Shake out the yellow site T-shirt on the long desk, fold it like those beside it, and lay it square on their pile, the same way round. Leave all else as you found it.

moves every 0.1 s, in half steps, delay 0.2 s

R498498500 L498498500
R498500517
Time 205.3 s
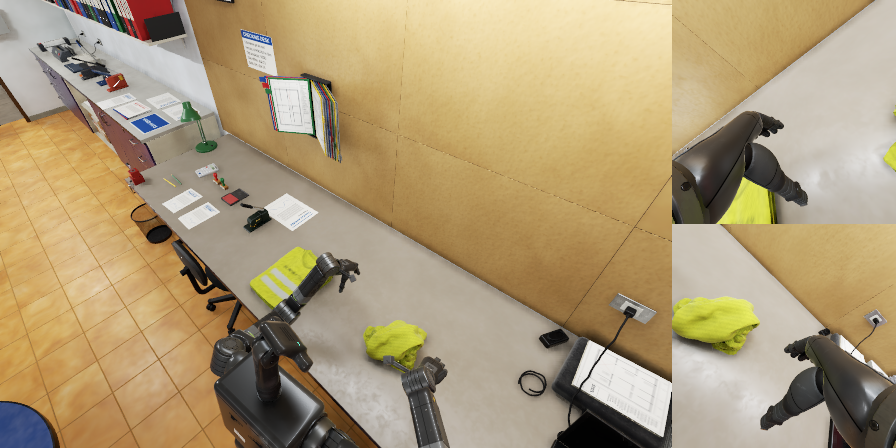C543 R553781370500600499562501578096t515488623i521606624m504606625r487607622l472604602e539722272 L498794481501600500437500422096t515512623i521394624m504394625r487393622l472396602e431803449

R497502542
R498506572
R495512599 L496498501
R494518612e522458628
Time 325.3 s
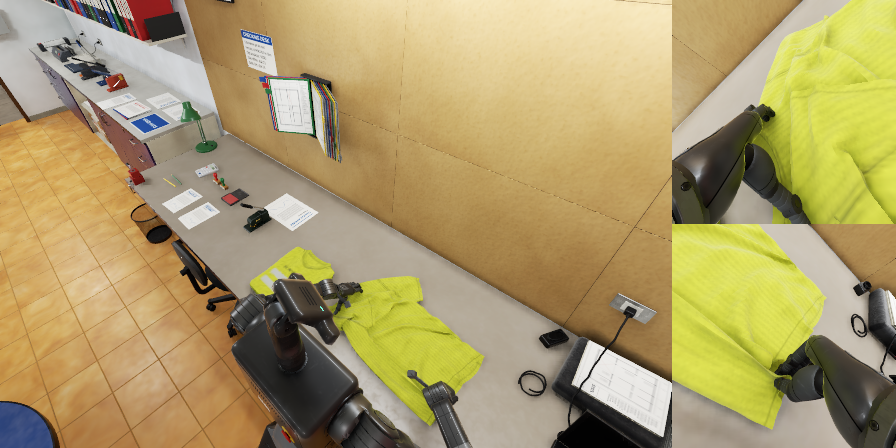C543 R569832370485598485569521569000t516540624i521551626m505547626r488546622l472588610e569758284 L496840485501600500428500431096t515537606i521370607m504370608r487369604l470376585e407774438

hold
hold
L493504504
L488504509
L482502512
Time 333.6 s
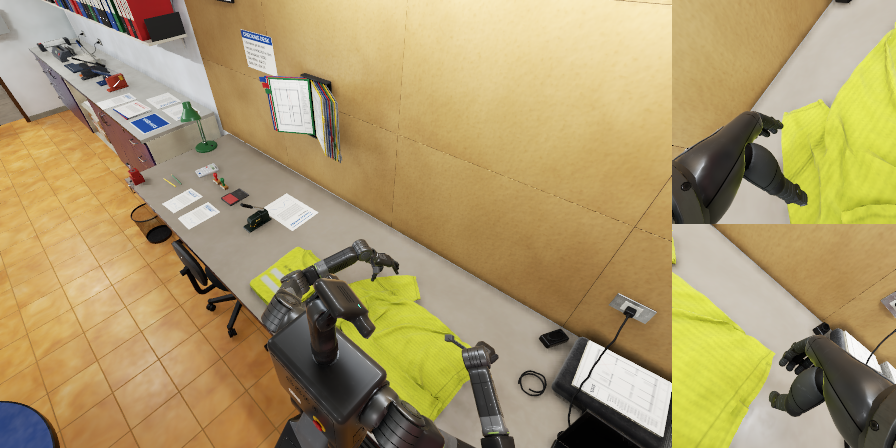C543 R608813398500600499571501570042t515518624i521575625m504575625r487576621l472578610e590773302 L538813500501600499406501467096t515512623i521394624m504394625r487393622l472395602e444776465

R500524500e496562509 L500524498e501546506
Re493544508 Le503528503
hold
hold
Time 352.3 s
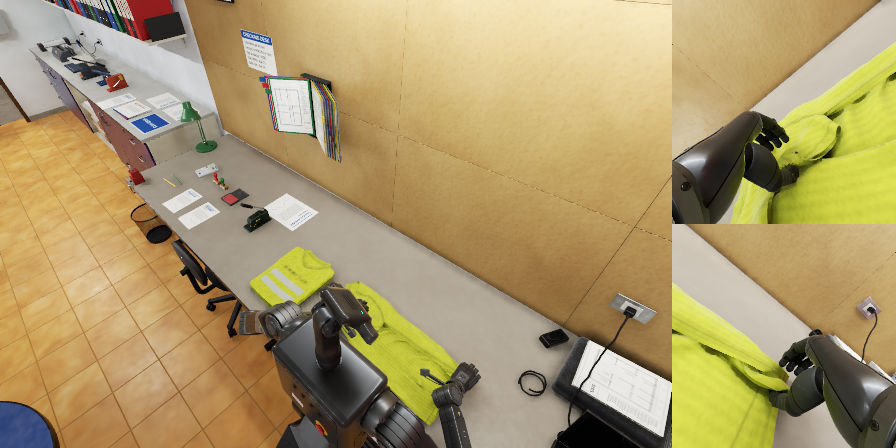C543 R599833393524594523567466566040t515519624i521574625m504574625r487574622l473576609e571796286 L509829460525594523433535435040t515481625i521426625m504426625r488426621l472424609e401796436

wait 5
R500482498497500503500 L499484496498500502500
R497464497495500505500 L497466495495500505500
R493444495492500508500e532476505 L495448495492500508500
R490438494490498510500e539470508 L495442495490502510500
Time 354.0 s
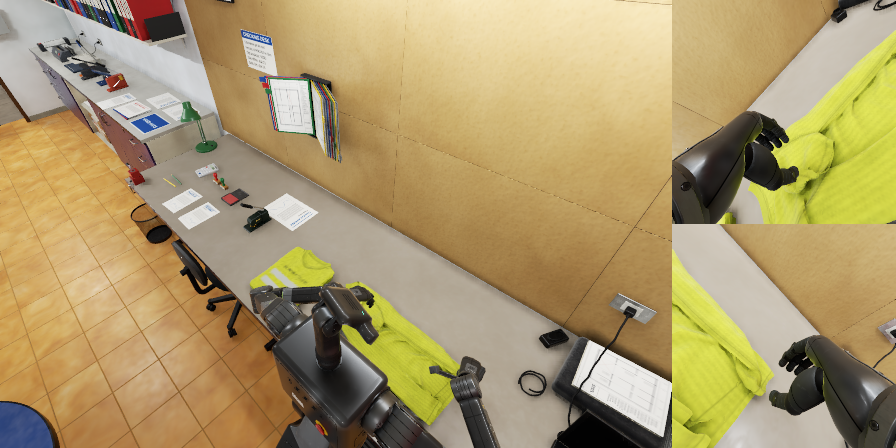C543 R594810384508599509548488587039t515520625i521574625m504574625r487574622l473577609e587774281 L513807456510599507412513454039t515480625i521426625m504426625r488425621l472424609e411786456

R490472455488474509500 L555470482492530512500
R490480463492480508500 L544480486494522510500
R493488479495488505500 L525490492497512505500
R496494493
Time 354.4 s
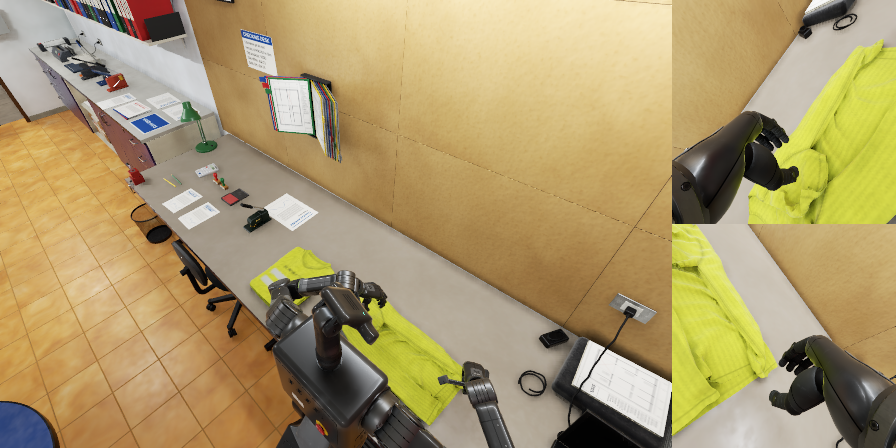C543 R592803375502600501530499595039t515520625i521574625m504574625r487574622l473577609e589757273 L523800452502600500404502473039t515480625i521426625m504426625r488425621l472424609e429787464

L500498502
hold
hold
hold
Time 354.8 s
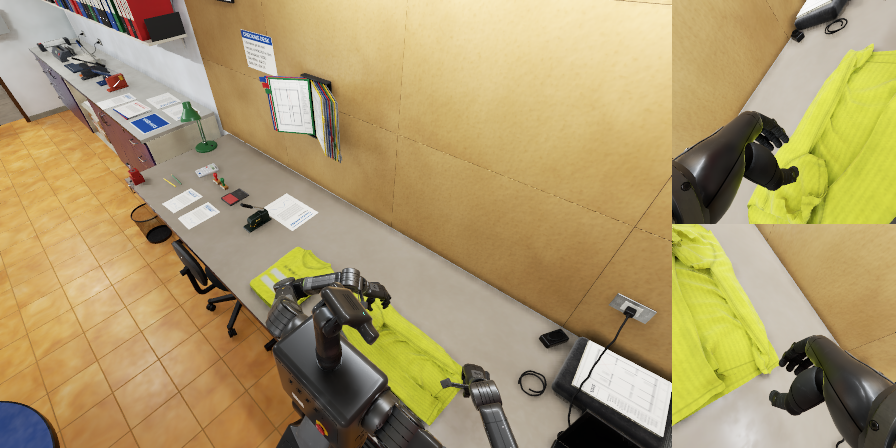C543 R591802373500600499527501596039t515520625i521574625m504574625r487574622l473577609e589752271 L525799451500600500403500476039t515480625i521426625m504426625r488425621l472424609e435787465

hold
R498500500 L498500500
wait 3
R493498495500492500500t500502500i500499500m500499500r500497500l500496500 L520500489500508500500t500498500r500504500l500503500
R486500491500484500500t500510499i500497500 L544500478500516500500t500491498i500504499m500502499
R480502486500476500500t500503500i500499500r500498500l500498500 L573502461500524500500t500497500i500502500m500503500r500501500
R478506484500470500500t500505499i500498500m500499500r500499500l500499500 L588502452500528500500t500495499i500502500m500502500r500501500
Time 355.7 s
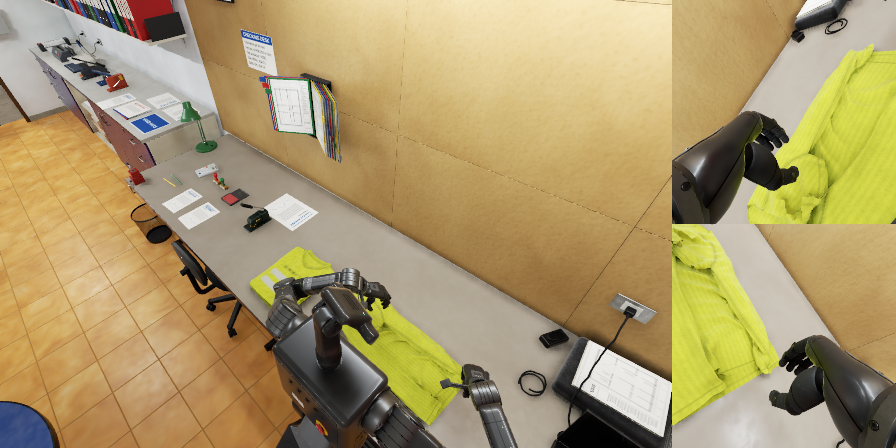C543 R591802372500600500526500597039t515520625i521574625m504574625r487574622l473576609e588752271 L526799450501600500403501477039t515480625i521426625m504426625r488426621l472424609e436787465

R474510485500468500500t501513497i500493499m500496500 L595506440500532500500t501488497i500506499m500504499l500501500
R469512488500466500500t500499500i500501500m500500501 L592508437500534498500t499500500i500499500m500501500
R467512489500466500500t500504500i500497500m500499500 L590514435500534498500t499505501i500500501
R467514489500466500500t499491502i500502501m500499500 L589516439500534498500t499509502i500498501
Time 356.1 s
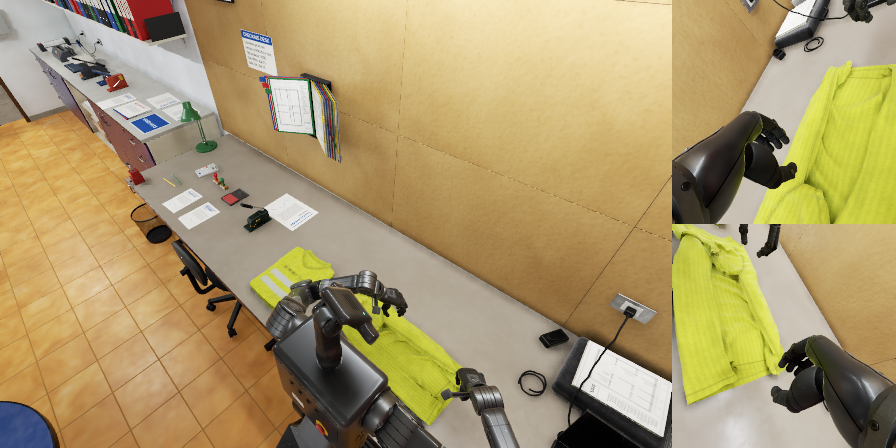C543 R587803369501600500507500600028t515528623i521570625m504572625r487571621l473573609e587746268 L542800441500600500400500495028t516472623i521430625m504429625r488429621l472426609e454789464

R469516490500468500500 L587518440500534498500
R468518493500466500500m500499500 L587518440500534498500
R468520495500466502500 L585520440498532498500
R466520495498466502500 L583522439498532498500
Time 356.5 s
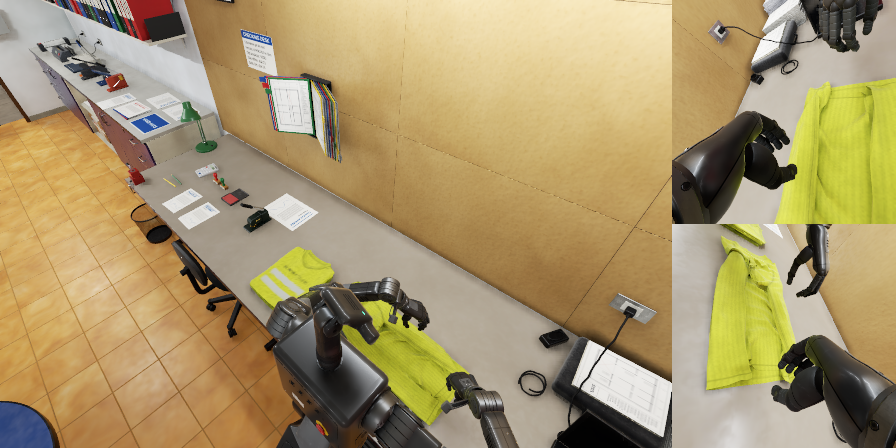C543 R581807367501600500484500599029t515526624i521570626m504571625r487571621l473573609e587745268 L560803429500600500402500519032t515476624i521430625m504430625r488429621l472427609e472790459

R466524495500468500500 L580526437500532498500
R466528495500468500500 L580530435500532498500
R465536498500470500500 L576540436500532498500
R467542499500470500500 L573550439500530498500e567478452
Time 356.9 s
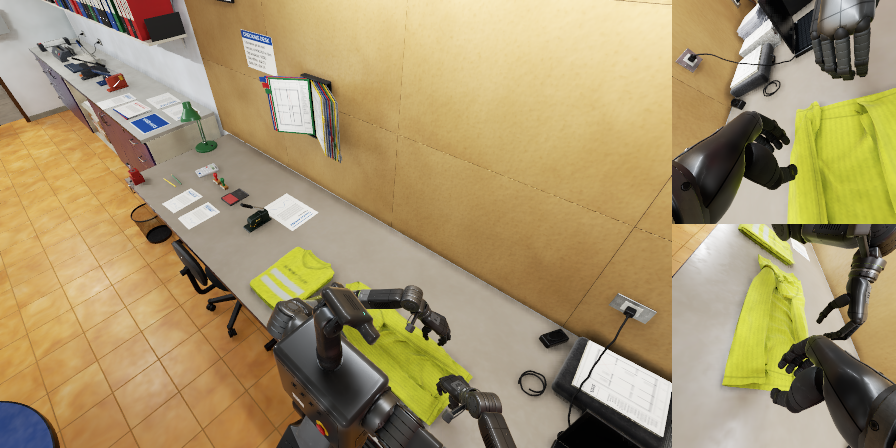C543 R575810366500600500464501593031t515524625i521570626m504570625r487571621l473573609e587750269 L575807418500600499407500538032t515477624i521430625m504430625r488429621l472427609e488788452

R465548500500470500500 L570558437500530498500e567462461
R463552500500470500500 L567560440500528498500e569450462
R467546501500476500500 L555552451500524498500e561452462
R474536502500480500500 L541542464500518498500e549460463
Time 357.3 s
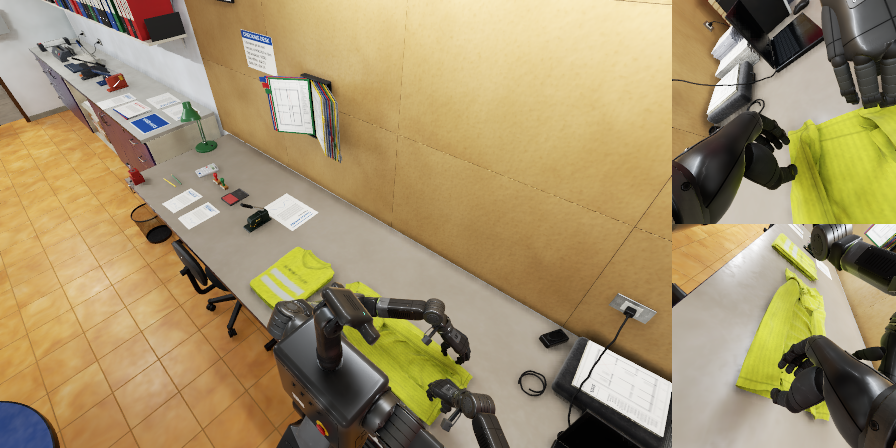C543 R568820365500600500443500582032t515524625i521570626m504570625r487571621l473573609e587758271 L592818403499600499419500559032t515477624i521430625m504430625r488429621l472427609e502783442

R484520502 L522522481e529476475
L509508494
L500500500498500498500
hold
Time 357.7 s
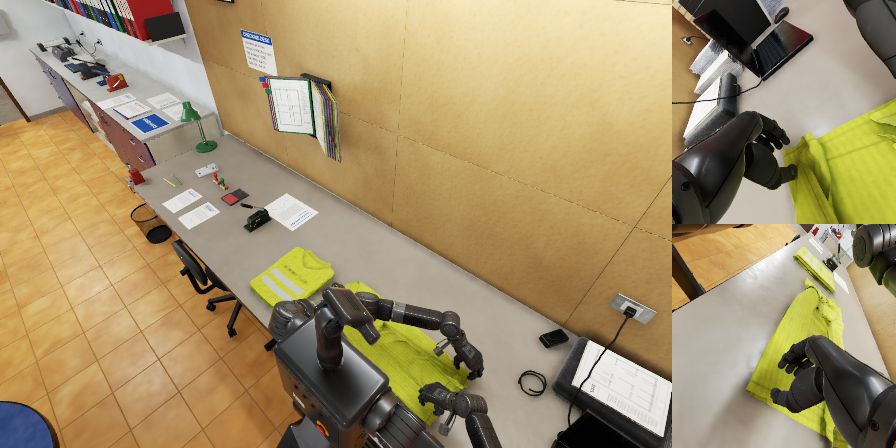C543 R563827365500600500432500574032t515524625i521570626m504570625r487571621l473573609e586766274 L601826395499600500428500569032t515477624i521430625m504430625r488429621l472427609e511775435

hold
hold
hold
hold
R498496500 L496496501
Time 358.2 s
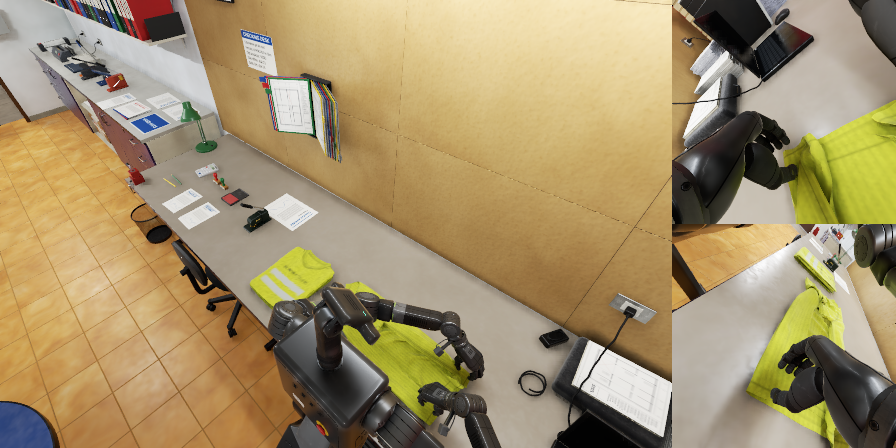C543 R563827365500600500433500574032t515524625i521570626m504570625r487571621l473573609e586766274 L602827395500600499428501569032t515477624i521430625m504430625r488429621l472427609e512775435

hold
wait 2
R496510501 L498510502e504496499
R494522501 L498524502e506492499
R494530499 L500532502e507492496
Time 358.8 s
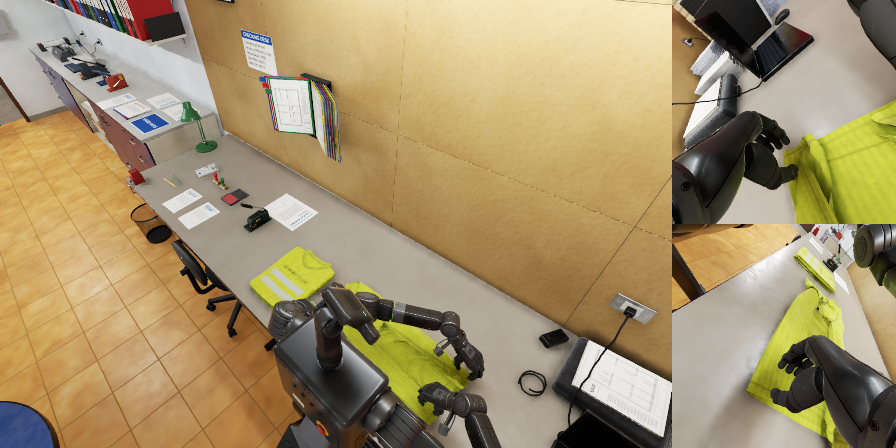C543 R563827365500600500433500574032t515524625i521570626m504570625r487571621l473573609e586766274 L601826395500600499428501569032t515477624i521430625m504430625r488429621l472427609e511775435

R496528499 L504530501e510492492
R495526497 L505530503e510492490
R494524499 L503528503e510492490
R496516499 L501518504
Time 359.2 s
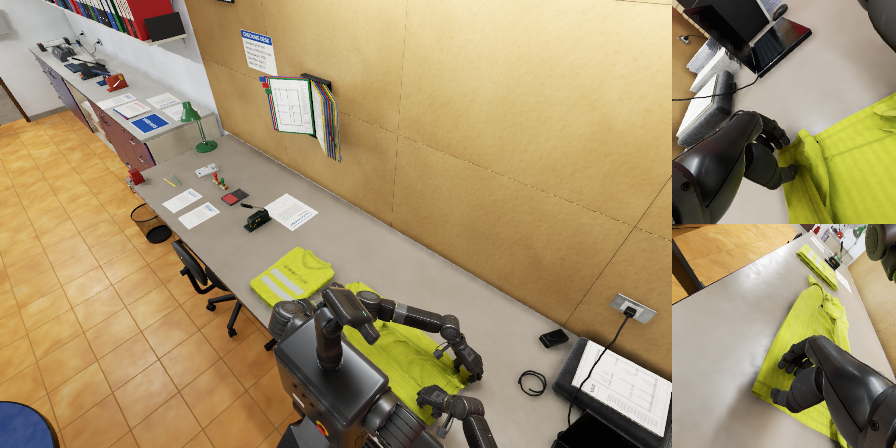C543 R563833365500600500433500574032t515524625i521570626m504570625r487571621l473573609e585768275 L602833396500600499428501569032t515477624i521430625m504430625r488429621l472427609e513773435

R496506501
hold
hold
Ri500501500
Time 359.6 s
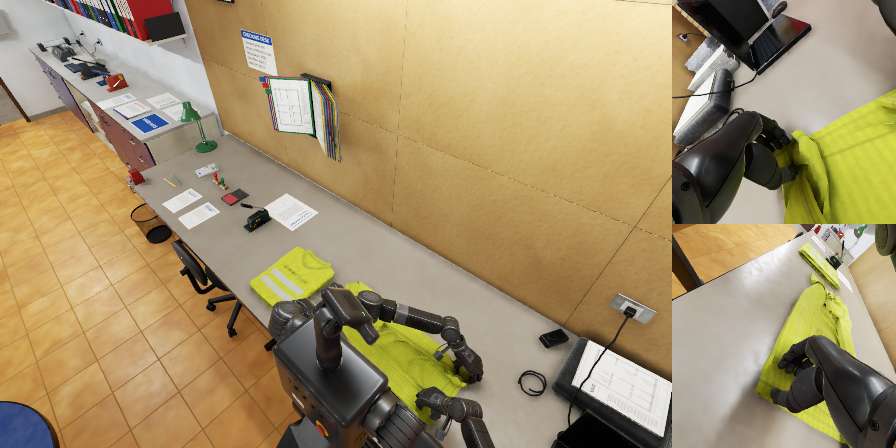C543 R562836365500600500433500574031t515523625i521570625m504570625r487571621l473573609e585770275 L603835396500600499428501569033t515477624i521430625m504430625r488429621l472427609e514772434

Rt500506500i500495500m500496501r500495500l500495500 Lt500494500i500505500m500505500r500504500l500505500
Rm500496500
Rt500506500i500495500m500495500r500495500l500495500 Li500505500m500505500r500504500l500505500
Rt500506500i500494500m500494500r500495500l500495500 Lt499499500i500505500m500505500r500504500l500505500
Rt500505500i500494500r500495500l500495500 L498506500i500505500m500505500r500504500l500505500
Rt500506500i500494500m500495500r500495500l500495500 Li500505500m500505500r500504500l500505500
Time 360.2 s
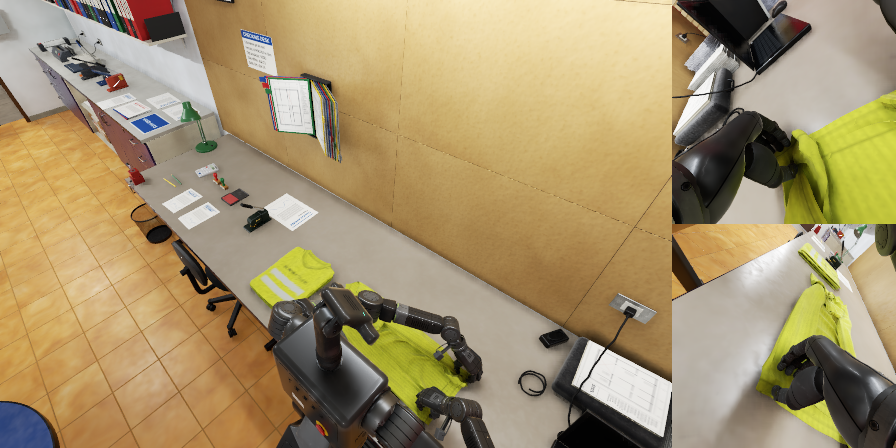C543 R562836365500600500433500574023t515528625i521566626m504566625r487567622l472568609e585770275 L603835396500600499428500569026t516475625i521434625m504434625r488433621l472432609e514772434

Rt500506499i500493499m500494499r500495500l500495500 Li500505500m500505500r500504500l500505500
Rt500507499i500492499r500495500l500495500 Li500505500m500505500r500504500l500505500
Rt501507500i500493500m500495500r500495500l500495500 Li500506500m500505500r500504500l500505500
Ri500494500m500496500r500495500l500495500 Li500506500m500505500r500504500l500505500
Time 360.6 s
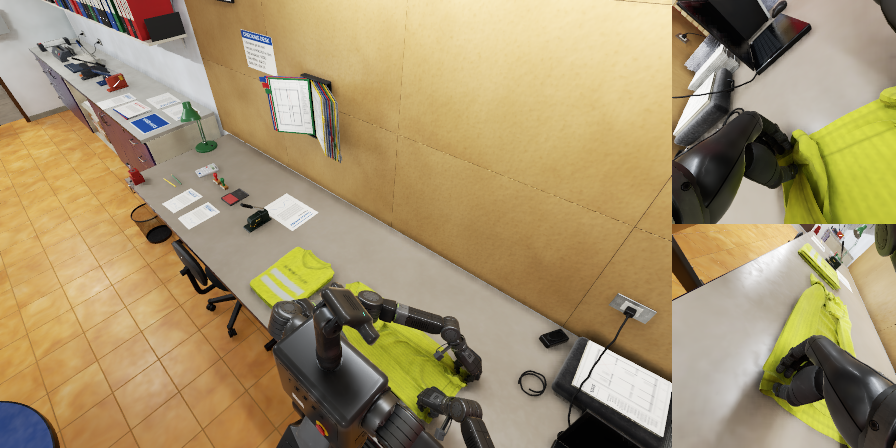C543 R562836365500600500433500574012t514533625i521561626m504561625r487561622l472562609e585770275 L603835396500600499428500569021t515476625i521440626m504440625r488438621l472438609e514772434

Rt500505500i500493499m500495500r500495500l500495500 Li500506500m500505500r500504500l500505500
Rt500508499i500492498m500494500r500495500l500495500 Li500506499m500506499r500504500l500505500
Rt500508499i500493498r500494500l501495500 Li500507498m500506499r500504500l500505500
Rt500505499m500494499r500494500l501495500 Lm500505500r500504500l500505500
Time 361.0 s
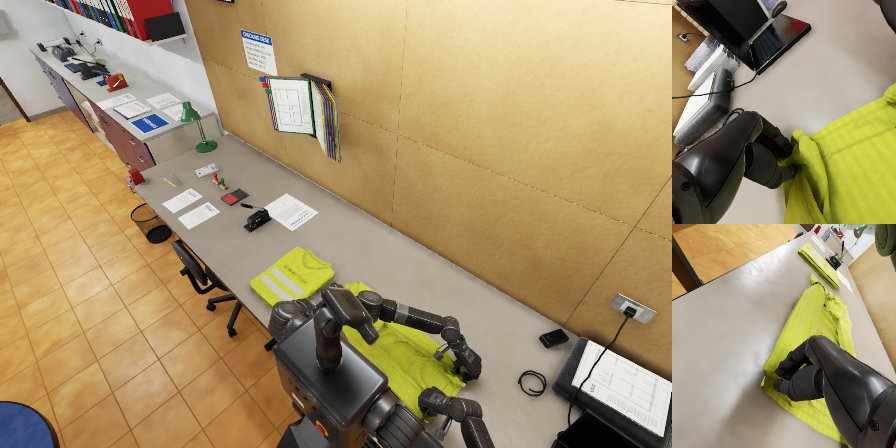C543 R562836365500600500433500574002t515538625i521554626m504556625r487555622l472556609e585770275 L603835396500600499428500569015t515476625i521446626m504446626r488443621l472444609e514772434

Rt501512496i499494498m501496498 Lt500488498m500501500r500506500
Rt503527488i498486494m501492495 Lt502473492i499510496m500504497r500507500
R500500500t505541479i497479490m501488494 L497504503t504459484i498518492m501508495
R498488500t506544475i496476488m501487493 L495492503t505460481i497520489m501510494
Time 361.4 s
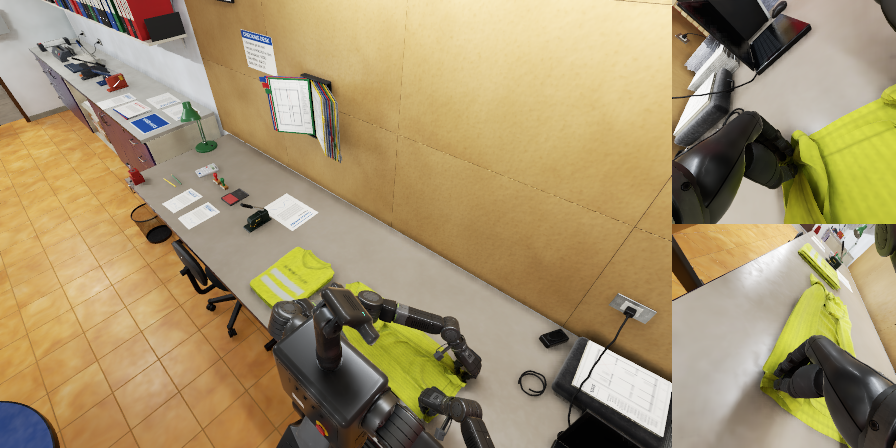C543 R562835365500600500432500574000t515538626i522552626m504553626r487548622l473550609e585770275 L603835396500600499428500569009t515476625i521452625m504451625r488448621l472450609e514772434

R494474501 L491476506i497521488m501510495
R489458506 L486458511t505465482i497522488
R485448514 L483444516m500511495
R480444521 L480438521t505466482
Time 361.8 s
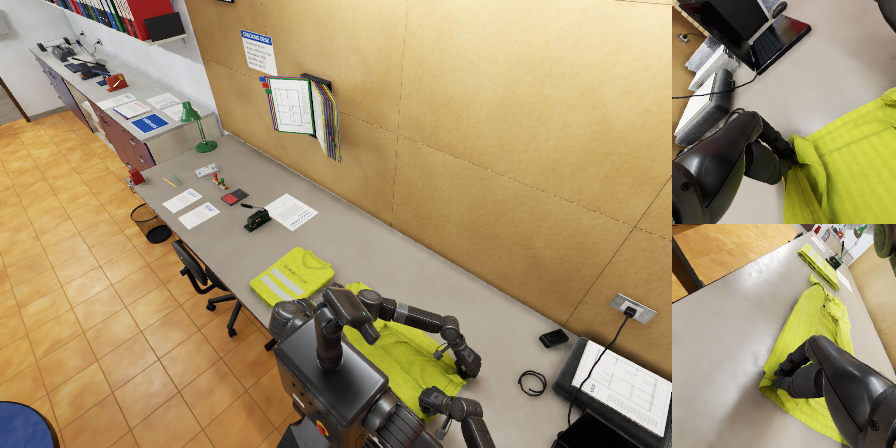C543 R562834365500600500433500574000t515541625i522552626m505553626r487547622l473549609e585769275 L602834396500600499428501569000t515463623i521452625m505452624r488453621l472451609e513771435

R477444526 L479440523t505466482m501512494
R474446528 L472444529t505465482e482466549
R472452531 L468448532e478464550
R472460529 L470458533e480470541
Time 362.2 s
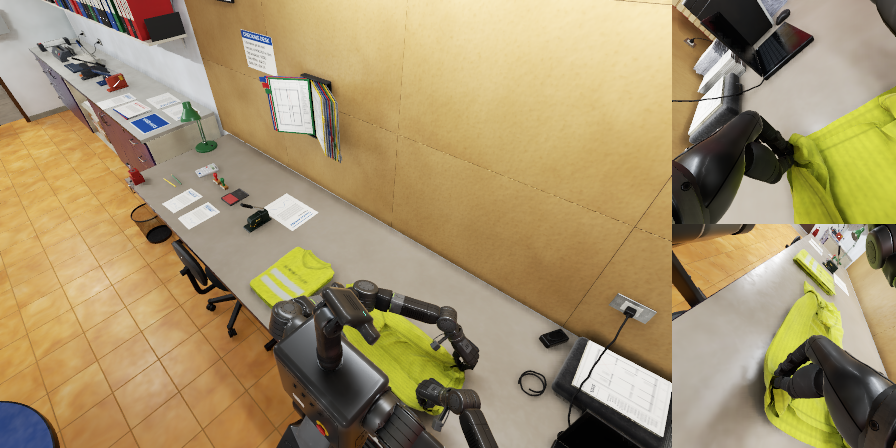C543 R558823368500600500433500574000t515541625i522552626m506553626r487547622l473549609e587769277 L599823400500600499428501569000t516462623i522452625m505453625r488453621l472451609e510768444

R475470524 L479468527t505465481
R485482514 L487482517
hold
hold
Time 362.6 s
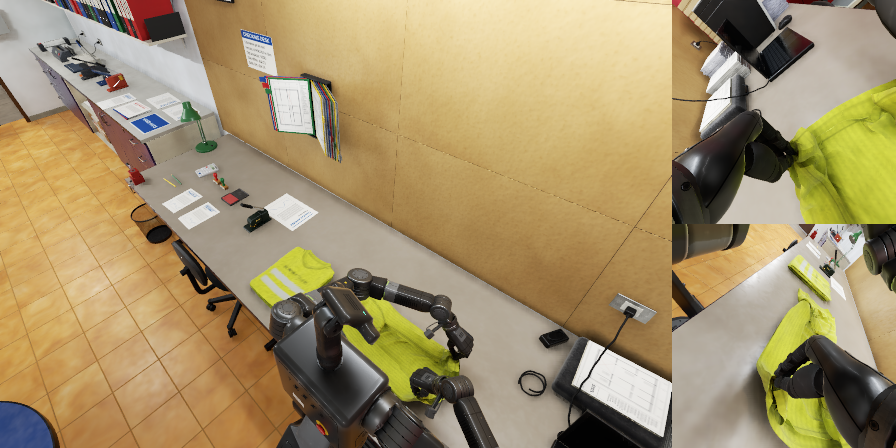C543 R553815374500600500433500574000t515541625i522552626m506553626r487547622l473549609e588774283 L594815406500600499428501569000t515461623i522451625m504453625r488453621l472451609e506762452

hold
hold
hold
hold
